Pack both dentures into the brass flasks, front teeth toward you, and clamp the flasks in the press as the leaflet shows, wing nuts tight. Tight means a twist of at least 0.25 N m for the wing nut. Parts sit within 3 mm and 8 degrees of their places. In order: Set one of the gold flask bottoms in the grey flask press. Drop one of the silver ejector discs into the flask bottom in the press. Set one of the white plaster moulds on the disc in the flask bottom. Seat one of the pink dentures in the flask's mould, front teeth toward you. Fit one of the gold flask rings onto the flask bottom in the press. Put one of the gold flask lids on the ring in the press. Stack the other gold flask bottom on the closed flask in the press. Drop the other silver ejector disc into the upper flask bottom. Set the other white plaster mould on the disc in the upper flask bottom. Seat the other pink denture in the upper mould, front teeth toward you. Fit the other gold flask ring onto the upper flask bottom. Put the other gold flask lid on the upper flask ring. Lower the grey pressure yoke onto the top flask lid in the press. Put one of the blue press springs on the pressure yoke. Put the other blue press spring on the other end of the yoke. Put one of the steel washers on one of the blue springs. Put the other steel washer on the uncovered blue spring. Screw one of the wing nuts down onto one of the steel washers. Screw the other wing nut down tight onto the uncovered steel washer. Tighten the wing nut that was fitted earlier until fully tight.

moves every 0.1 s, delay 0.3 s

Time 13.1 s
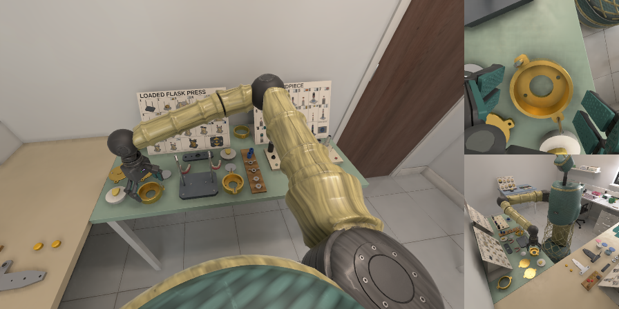C544 R420654361500600500452500412101e532572395 E467544

R500503500
hold
R500499500500500500460
R500499499500500500460
R500500500500500500460
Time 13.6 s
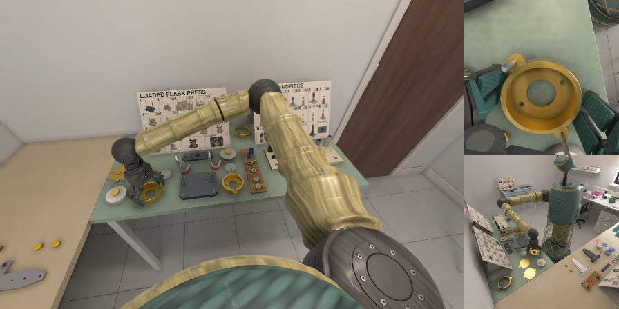C544 R419661362500600500452500412101e531575395 E467544

R500500500500500500490
R500498500500500500490
R500490500500500500490
R500480500
R500472500e504489500
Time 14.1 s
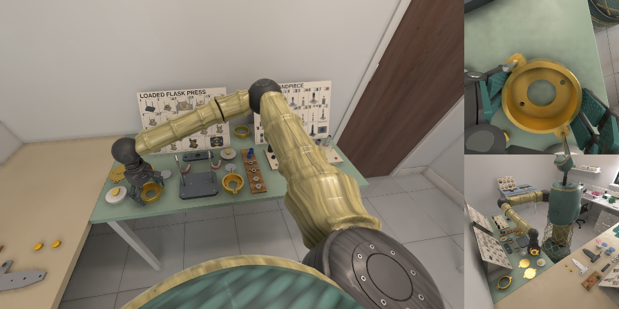C544 R419661362500600500452500412090e531575395 E467544

R500469499
R500479500
R499491500
hold
hold
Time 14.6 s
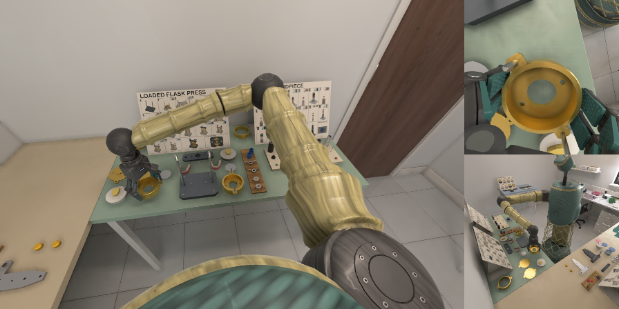C544 R419650362500600500452500412090e532571395 E467544

R504488500500504500500
R508476501500508500500
R512461502500515500500
R515452502500521500500
R518447503500525500500e523476498
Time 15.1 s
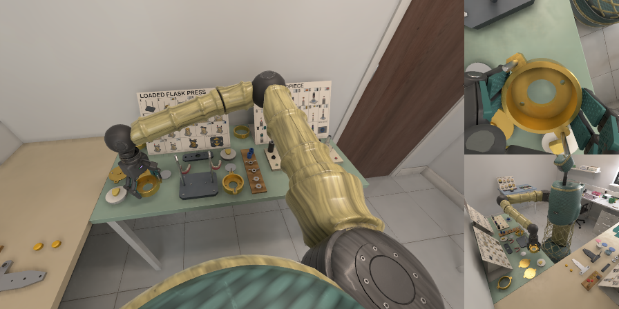C544 R421647362500600500448500415090e533569395 E467544

R522447504500528499500
R526449505500529499500
R529451506500530500500
R535456508500531500500
R540461510500531499500
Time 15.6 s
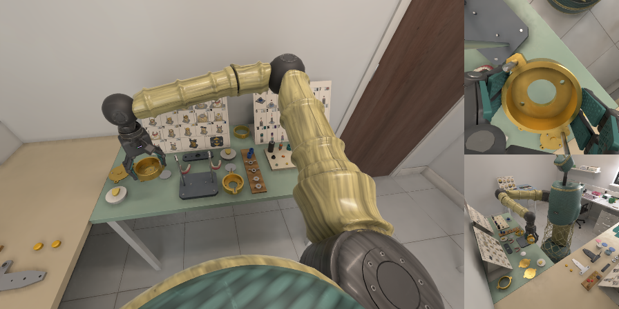C544 R432620364500600500414500449090e547554393 E467544

R546471511500531499500e548491492
R549482512500531499500
R549496512500529499500
R543507510500527500500
R531523507500525500500
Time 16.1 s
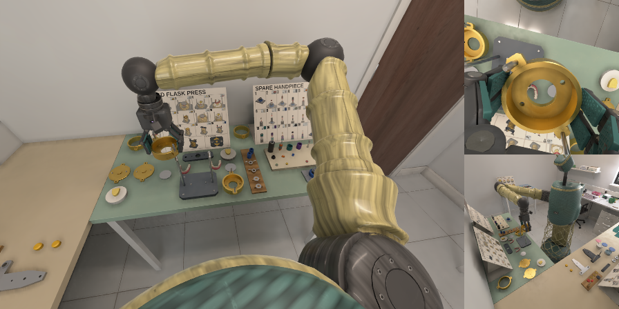C544 R454603369500600500400500504090e572546389 E467544

R517535504500523499500
R507545501500523499500e505519503
R501550500500523499500
R500552499500517500500
R500552498501509500500
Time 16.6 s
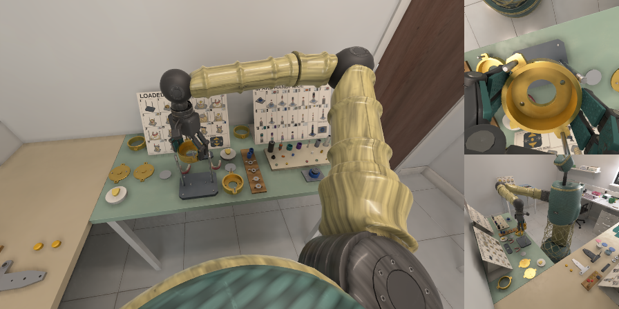C544 R468615372500600500411500545090e586550387 E467544

R500551498501504500500e495522505
R500547499e497525505
R499537499e497518504
R499524499500499501500
R499511499
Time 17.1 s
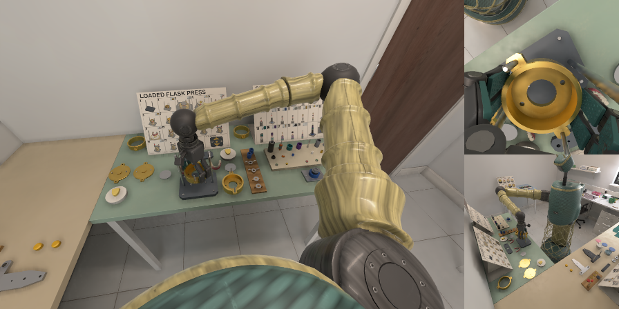C544 R468647372501600501423500564090e583565390 E467544

R500501499
hold
hold
hold
hold
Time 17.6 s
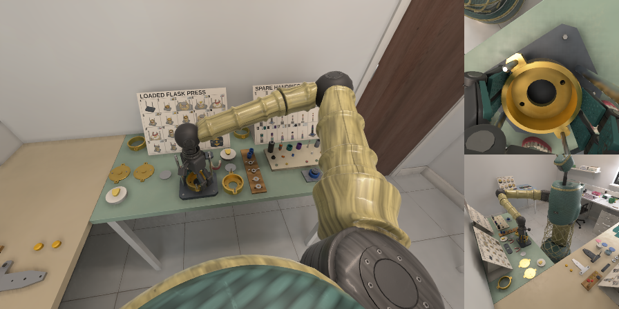C544 R468654372500600501422500563090e582568391 E467544

hold
R500497499
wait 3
R501500500
R501503499
R500505499
R500504499
R500502500
hold
